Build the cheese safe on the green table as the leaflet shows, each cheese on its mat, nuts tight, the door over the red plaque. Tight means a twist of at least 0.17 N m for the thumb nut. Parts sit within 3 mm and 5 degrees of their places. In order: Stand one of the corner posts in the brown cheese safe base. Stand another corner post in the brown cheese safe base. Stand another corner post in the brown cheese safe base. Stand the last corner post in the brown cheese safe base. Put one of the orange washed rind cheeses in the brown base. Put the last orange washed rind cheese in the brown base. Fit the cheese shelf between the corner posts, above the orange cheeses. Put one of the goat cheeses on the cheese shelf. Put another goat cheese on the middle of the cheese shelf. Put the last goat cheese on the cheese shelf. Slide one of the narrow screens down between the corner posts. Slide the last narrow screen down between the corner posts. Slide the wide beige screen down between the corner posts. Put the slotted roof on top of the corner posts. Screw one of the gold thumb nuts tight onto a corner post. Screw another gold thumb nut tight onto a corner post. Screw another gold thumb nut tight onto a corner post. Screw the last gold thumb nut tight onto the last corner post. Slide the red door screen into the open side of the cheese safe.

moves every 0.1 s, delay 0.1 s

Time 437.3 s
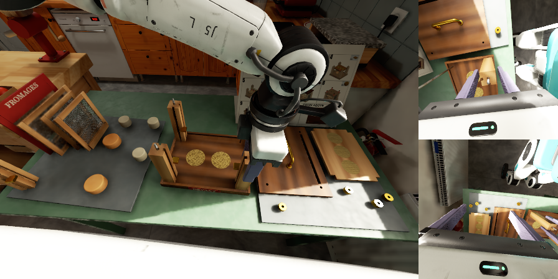C553 R606553268500600499401500511128e633513203 L526587296500600500489500401056e454497300 E506553

L501461501
L499458502
L495457502e491482490
L488460500
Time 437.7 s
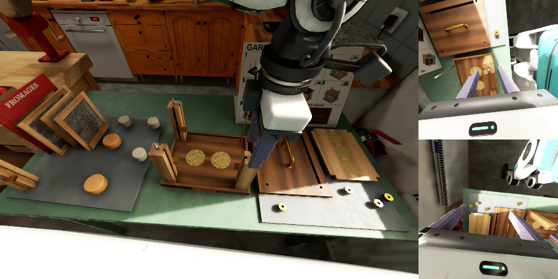C553 R606553268500600499401500511128e633514203 L525569296500600500489500401056e450490296 E506553

L476472500500499500500
L464485500500498500500
L457495500499497500500
L456500500499497501500
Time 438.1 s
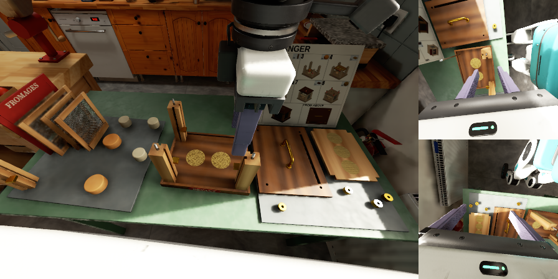C553 R606553268500600499401500511128e633514203 L511561296500600500492500400056e435487294 E506553

L456502500500497501500e459500493
L457501500500497501500e459501490
L456500499e458504489
L455500499500498501500
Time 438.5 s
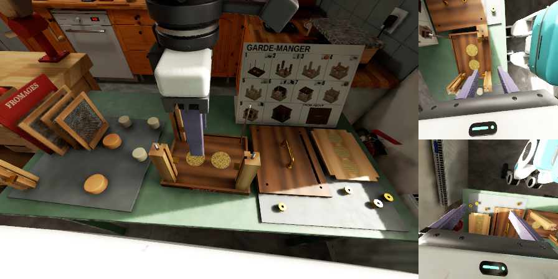C553 R606553268500600499401500511128e633514203 L491561297500600500496500400056e416488291 E506553

L455499500500497501500
L457499500499497501500
L457500500499498501500
L457501500500498501500e463514479
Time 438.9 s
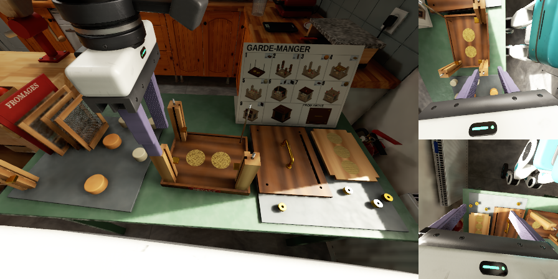C553 R606553268500600499401500511128e633514203 L472561297500600499499499400056e397494284 E506553

L457502500500497501500e464516476
L457502500500497501500e466519476
L456502501500497501500e467522476
L456502501e470524475
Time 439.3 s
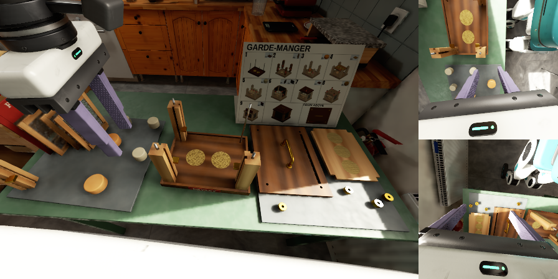C553 R606553268500600499401500511128e633514203 L453562297500600500504500400056e381502273 E506553

L456501501500498501500e473526474
L456500501500497501500e477526474
L456499501499497501500e480526474
Re499497498 L455499501500497501500e483526475
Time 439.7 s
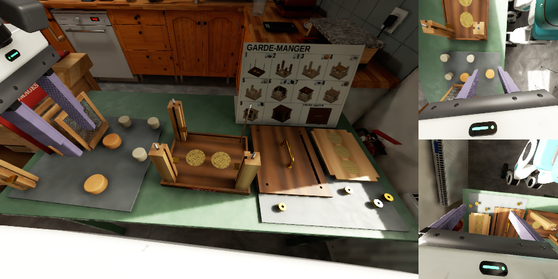C553 R606553268500600499401500511128e633514203 L434562297501600499507499400056e370514261 E506553

L455500501500497501500
L458501501
L469502501500499501500
L482501502500499502500
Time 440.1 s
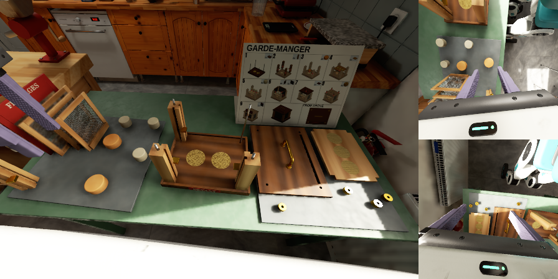C553 R606553268500600499401500511128e633513203 L417563298501600500510500401056e365526251 E506553

L488500501500499502500
L489500501500499501500
L488500500
L488500500500499500500
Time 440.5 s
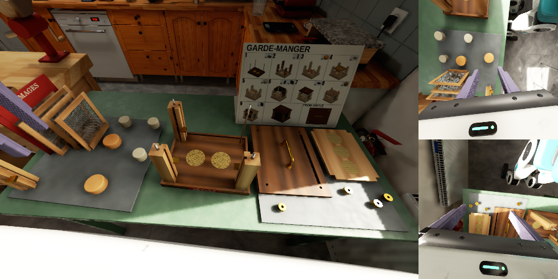C553 R606553268500600499401500511128e632513203 L411563298500600499512499401056e364528249 E506553

L489500501
L490500501e499503496
L492501500e499502497
Le500501499
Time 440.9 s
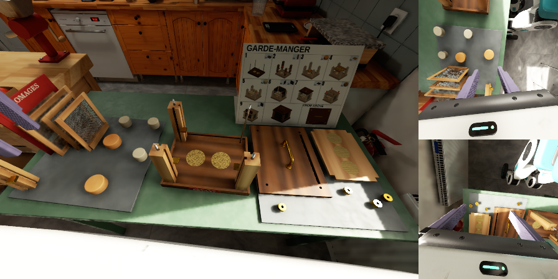C553 R606554268500600499401500511128e633513203 L407564298500600499512499401056e364531247 E506553

Le501500501
L500499500500499500500e501500501
Le500498501
L500500500e501499500
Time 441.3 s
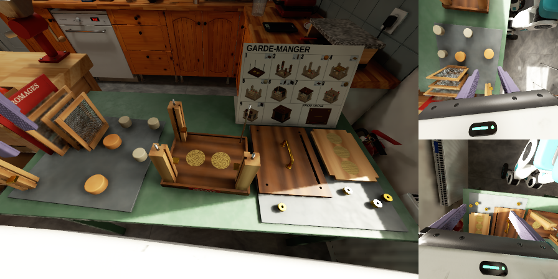C553 R606554268500600499401500511128e632513203 L407563298500600499513499401056e364530247 E506553

Le501499500
Le501499500
hold
hold
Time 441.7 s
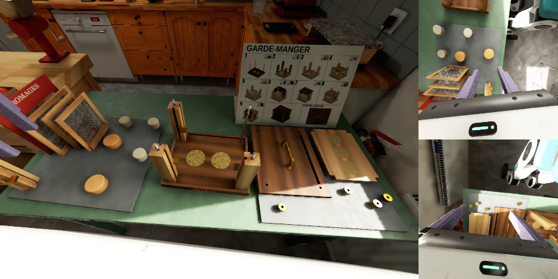C553 R606554268500600499401500511128e633513203 L407563298500600499513499401056e364530247 E506553

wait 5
R500499500 L500499500
R500494500e500494500 L500494500e500494500
R500486500e500486500 L500486500e500485500
R500480500e500479500 L500479500e500479500
R500478500e500478500 L500478500e500478500
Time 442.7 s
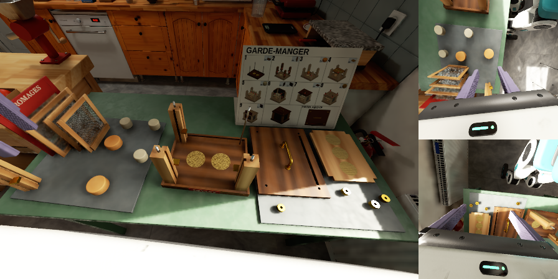C553 R606553268500600499401500511128e632512203 L407563298500600499513499401056e364529247 E506553

R500481500e500480500 L500482500e500480500
R500488500e500487500 L500488500e500487500
hold
hold
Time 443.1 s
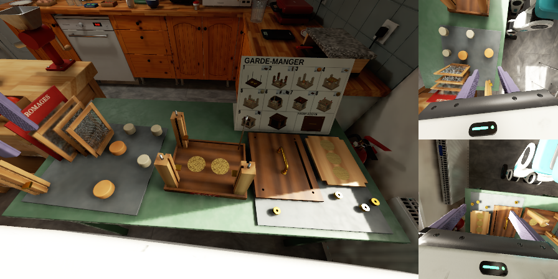C553 R606554268500600499401500511128e633514203 L407564298500600499513499401056e364530247 E506553

hold
hold
L499502501
L498504501
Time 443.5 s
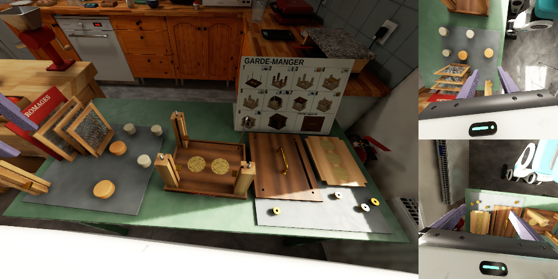C553 R606554268500600499401500511128e632513203 L407564298500600500513500401056e364530247 E506553

L497507501
L495510502
L493513502
Re500499500 L487517503e499516494
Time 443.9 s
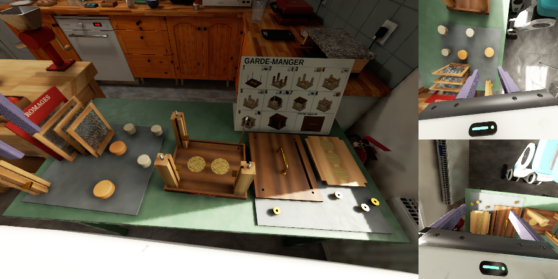C553 R606554268500600499401500511128e632513203 L404568299500600499513499401056e363533245 E506553

L480523504e499521490
L472524505500499500500e499521486
L464520503500498500500e499517483
L459513501500497501500e499511482
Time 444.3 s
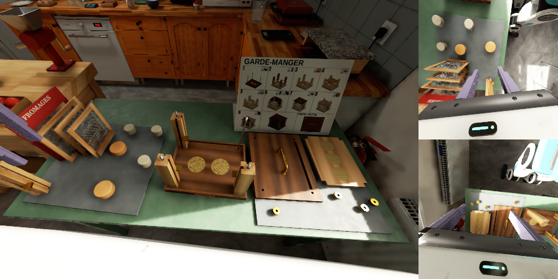C553 R606554268500600499401500511128e633513203 L393577301501600499515499401056e363541240 E506553

L456508499500496501500e500506482
L456505498501497501500e500501483
L456505499501497501500e500497486
L458507499500497501500e500495490
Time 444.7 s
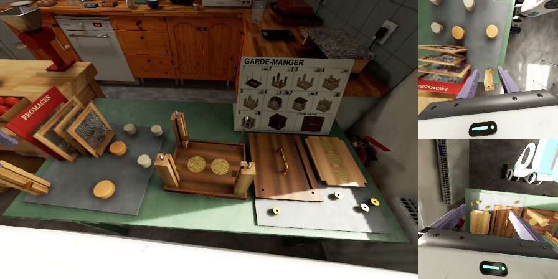C553 R606554268500600499401500511128e633514203 L373581300501600499520499402056e363543232 E506553

L462510499500498501500e500495490
L468513498500498501500e500498491
L476514498
L485512499
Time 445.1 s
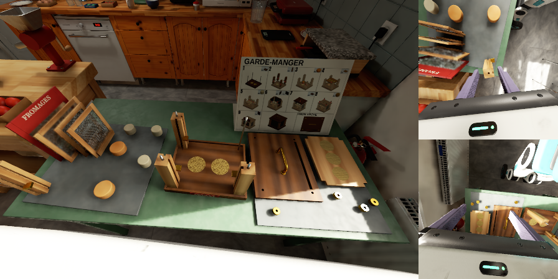C553 R606554268500600499401500511128e633514203 L359587300501600499522499403056e363542229 E506553

L491509499
L495506499
hold
hold
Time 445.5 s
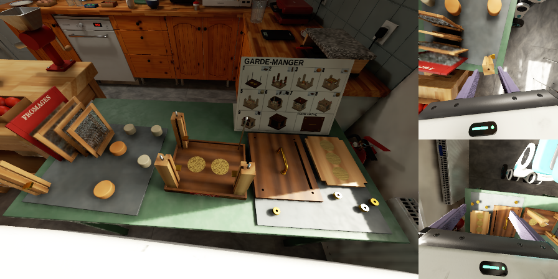C553 R606554268500600499401500511128e633514203 L357589299500600499522499403056e363542228 E506553

hold
L500502500
L500506500
L500513500
L500518499
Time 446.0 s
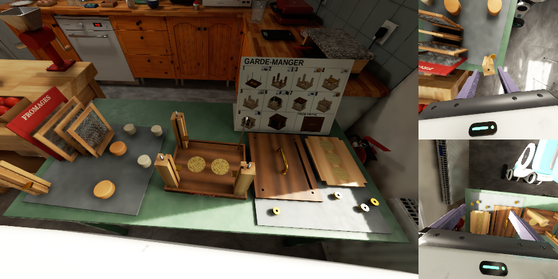C553 R606554268500600499401500511128e633514203 L357591299500600499522499403056e363542227 E506553

L500522499
L500523500
L500525499e501505495
L499525499501500500500
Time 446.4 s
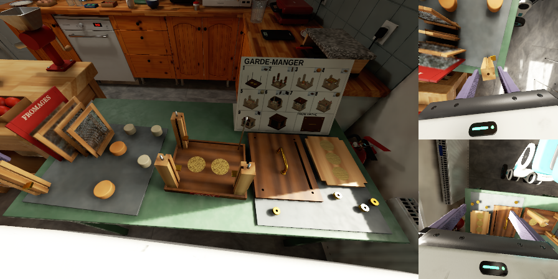C553 R606554268500600499401500511128e633514203 L357601299500600499522499403056e363543225 E506553

L499522500
L499519500
L499513500
L500507500
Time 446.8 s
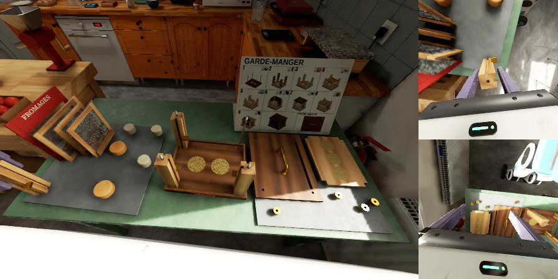C553 R606554268500600499401500511128e633514203 L356610299500600499522499403056e363543224 E506553

L500503500
hold
hold
L500500500500499500460
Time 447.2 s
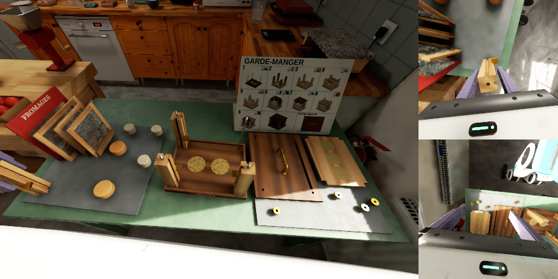C553 R606554268500600499401500511128e633514203 L356612299500600500522500403056e363543224 E506553

L500500500500499500460
L500500500500500500460
hold
hold
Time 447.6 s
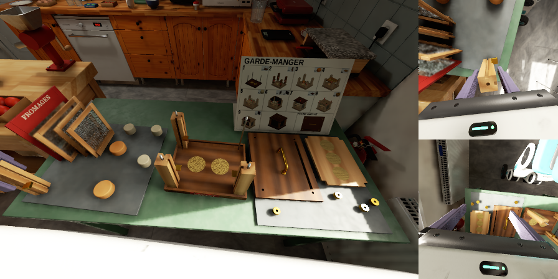C553 R606554268500600499401500511128e633514203 L356612299500600500523500403036e363543224 E506553

L500500501500500500464
hold
hold
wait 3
L500496500
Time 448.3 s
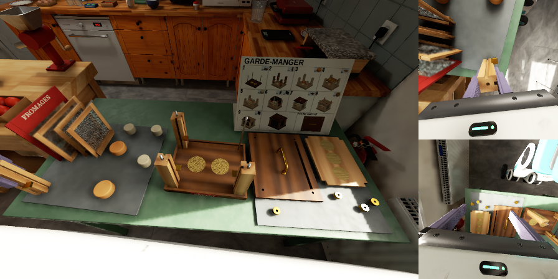C553 R606554268500600499401500511128e633514203 L356612299500600499523499403036e363543225 E506553

L500492500
L500486499
L501479500
L505470501500502500500
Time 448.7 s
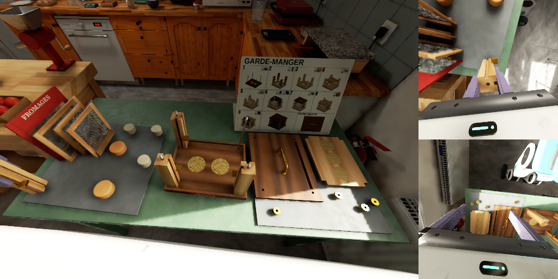C553 R606554268500600499401500511128e633514203 L356606299500600500523500403036e363543224 E506553

L510465503500504500500e499500506
L518464505500506500500e499500511
L526467508499508500500
L533472511499510500500
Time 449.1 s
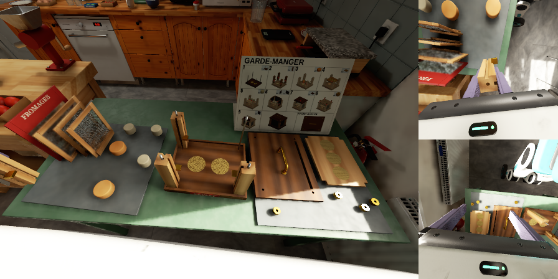C553 R606554268500600499401500511128e633514203 L364591301500600500514500401036e363542228 E506553

L538478512500512500500
L539481513500513499500
L538481512500512499500
L538481512500512499500
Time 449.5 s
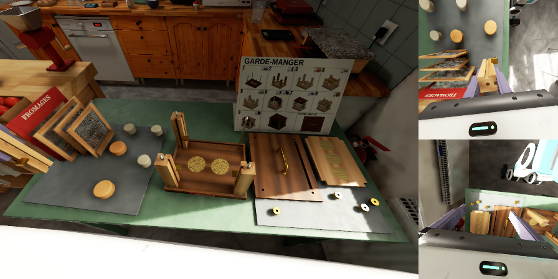C553 R606554268500600499401500511128e633514203 L380581306500600500496500400036e362537237 E506553

L538481511500512500500
L539481511500512500500
L539481513500513499500
L539481512500513499500
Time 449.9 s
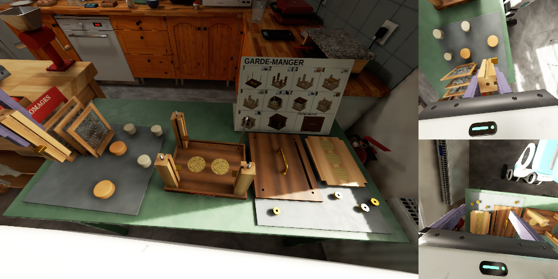C553 R606554268500600499401500511128e633514203 L397573311499600500477500403036e364531249 E506553

L539480512500512500500
L539480511500512500500e511480529
L539481512500512499500
L539482512501513499500
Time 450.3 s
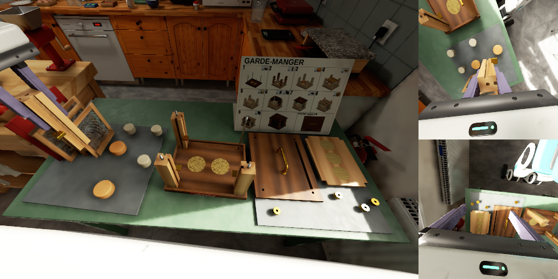C553 R606553268500600499401500511128e633514203 L415564316499600500459500409036e369522263 E506553

L540485512500513500500
L541487511500513500500
L542489510500514499500
L543490509501514499500
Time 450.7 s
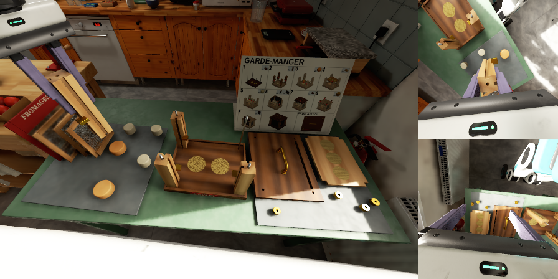C553 R606553268500600499401500511128e633514203 L433558321499600500441499419036e378515276 E506553

L544491509501514500500e526483526
L545493509500515500500e528483525
L545494508500515499500
L544497507500515499500
